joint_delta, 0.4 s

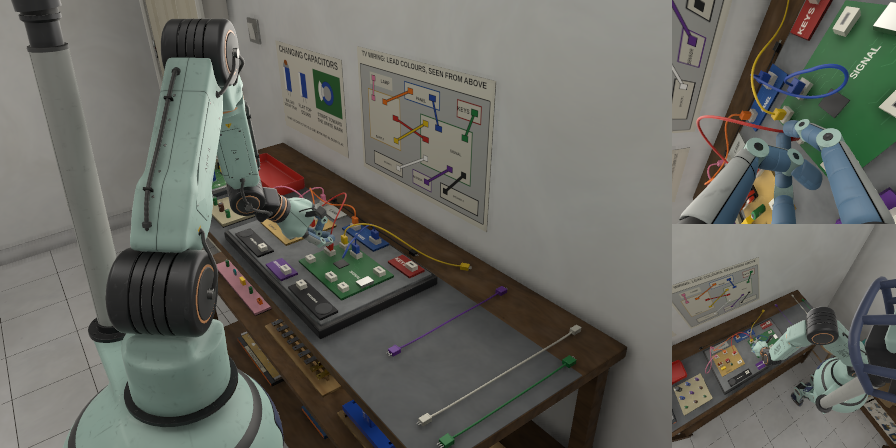R joints -51 38 121 70 -41 154, 436 326 90, 73 -1 -68, -68 0 -73, 14, tips 0 27 99, 8 3 146, -8 4 147. Torso joints 320. Base. Camera -115 -676 758, 43 76 -49, 84 -53 -8

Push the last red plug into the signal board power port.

R496518492494496513497t500501502i498500499m502499499 B500500500
